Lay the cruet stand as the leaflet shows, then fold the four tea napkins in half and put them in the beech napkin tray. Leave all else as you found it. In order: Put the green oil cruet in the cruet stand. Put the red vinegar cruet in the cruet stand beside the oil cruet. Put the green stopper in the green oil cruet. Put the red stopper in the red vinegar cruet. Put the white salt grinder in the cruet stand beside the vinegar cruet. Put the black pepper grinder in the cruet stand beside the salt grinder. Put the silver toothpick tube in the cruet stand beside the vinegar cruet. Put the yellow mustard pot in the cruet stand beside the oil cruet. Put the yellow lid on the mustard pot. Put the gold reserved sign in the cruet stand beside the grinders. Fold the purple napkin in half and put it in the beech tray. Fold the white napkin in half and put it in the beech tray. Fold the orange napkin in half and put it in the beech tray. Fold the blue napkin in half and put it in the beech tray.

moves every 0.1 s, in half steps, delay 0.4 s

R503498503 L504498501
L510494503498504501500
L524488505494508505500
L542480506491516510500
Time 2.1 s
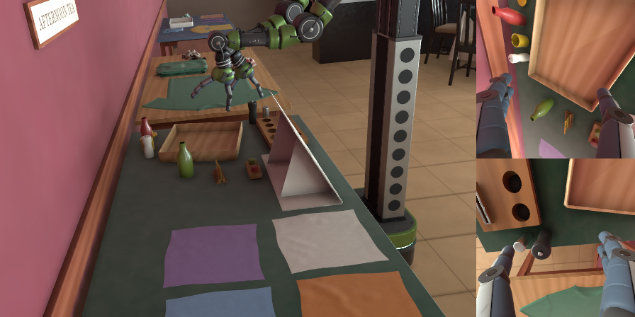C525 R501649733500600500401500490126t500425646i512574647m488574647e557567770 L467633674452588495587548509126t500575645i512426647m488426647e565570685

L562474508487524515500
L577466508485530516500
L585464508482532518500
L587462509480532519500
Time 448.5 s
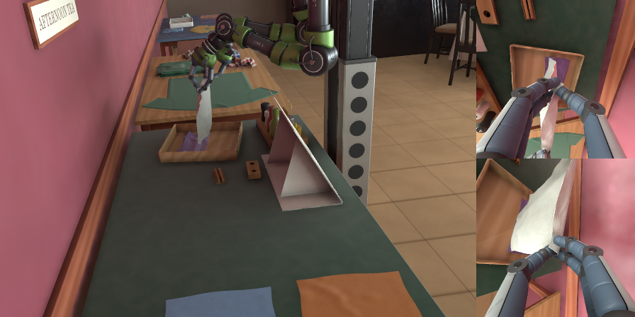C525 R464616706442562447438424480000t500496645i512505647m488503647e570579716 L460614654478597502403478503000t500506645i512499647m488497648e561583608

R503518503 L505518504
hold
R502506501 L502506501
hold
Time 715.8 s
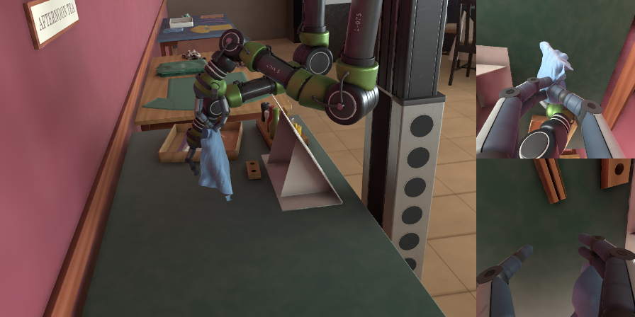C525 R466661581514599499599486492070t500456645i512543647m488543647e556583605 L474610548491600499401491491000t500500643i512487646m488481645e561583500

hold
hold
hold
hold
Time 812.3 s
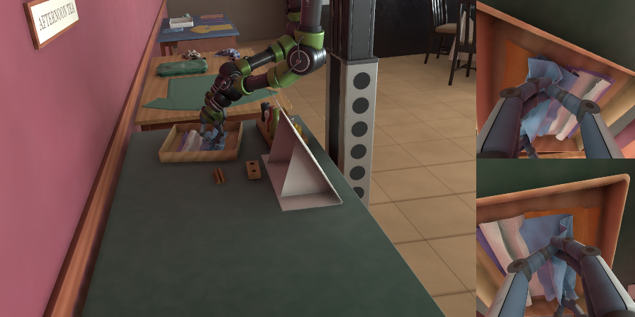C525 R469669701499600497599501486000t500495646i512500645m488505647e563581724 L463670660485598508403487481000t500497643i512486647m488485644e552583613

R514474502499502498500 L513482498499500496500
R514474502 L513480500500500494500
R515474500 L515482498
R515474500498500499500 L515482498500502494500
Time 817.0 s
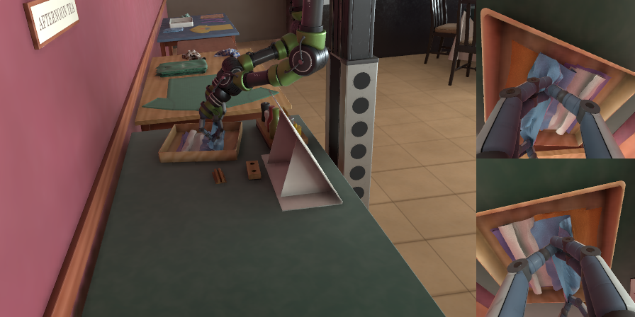C525 R467664704491599494598508481000t500496646i512500645m488505647e568580724 L462666660484598508403486482000t500497643i512486647m488485644e553583612

R482518503500500506500 L485512502
R484516504502500507500 L485512500501498504500
R487514502 L487512500
R491512502501502504500 L492508500
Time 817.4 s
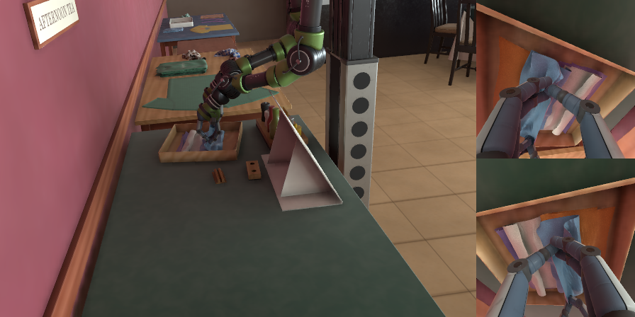C525 R463667705488599494598511481000t500496646i512500645m488505647e565581723 L459667660481598509403483481000t500497643i512486647m488485644e551583613

L496506499
R498504501
hold
hold
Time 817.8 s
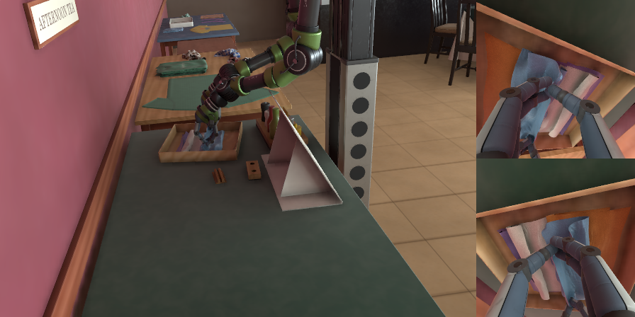C525 R460670705485599494597514481000t500496646i512500645m488505647e563581722 L456670661479597509404481480000t500497643i512486647m488485644e549582615

hold
R504492499 L502492499
R506484500 L502484499499500498500
R509472498498498499500 L504472499497500497500
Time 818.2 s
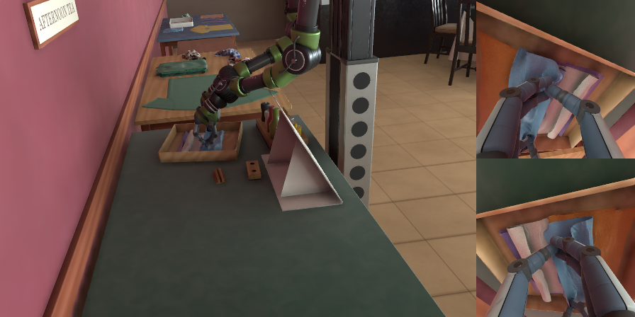C525 R460671705484599494597515480000t500496646i512500645m488505647e562581722 L455670661479597509404481480000t500497643i512486647m488485644e549582615

R511462497 L504464499497500495500
R513456498497498497500 L504458501495500494500
R513454498 L502456501495500494500
R511454499 L502454501495500494500
R509454498499500498500 L502456501497502495500
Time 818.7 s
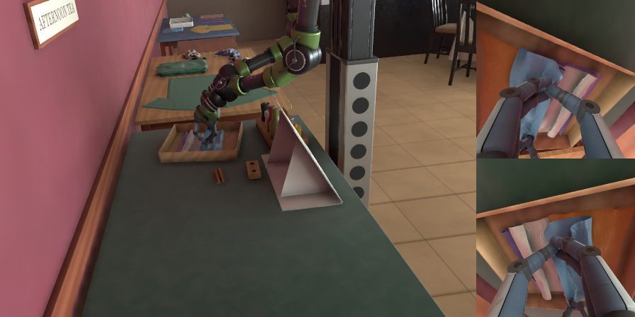C525 R460669705484599494597515480000t500496646i512500645m488505647e563581722 L455668661479598508404481480000t500497643i512486647m488485644e549582615

R504454499499500498500 L502456501500502494500
R504452499499500496500 L502456499
R502452499 L501456498499500496500
R502452499 L500456500499500496500
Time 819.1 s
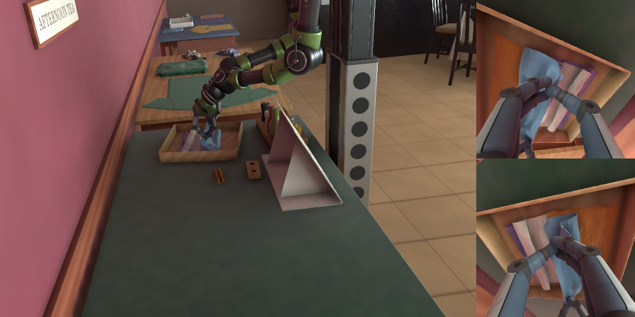C525 R462661705485599493597513481000t500496646i512500645m488505647e568580723 L456661661483598506403484481000t500497643i512486647m488485644e550582614

R500454500501500498500 L498456499
R500454500499500496500 L498456501501500496500
R498452501 L498456499
R498452501501500496500 L498456499501500496500
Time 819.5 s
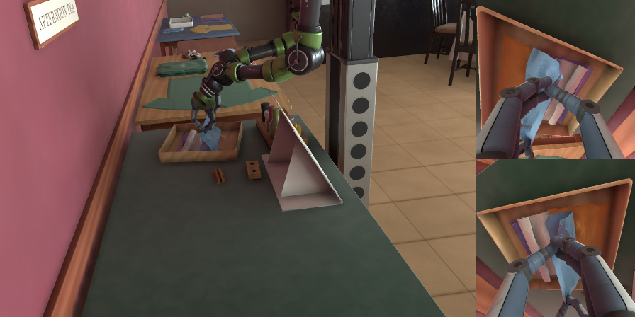C525 R462654705487599492598511481000t500496646i512500645m488505647e569580723 L456654661485599506403487482000t500497643i512486647m488485644e551582613

R498452501501500496500 L498456499
R500452500 L500456500499500496500
R500452500501500496500 L500456500
R500452500 L500456500
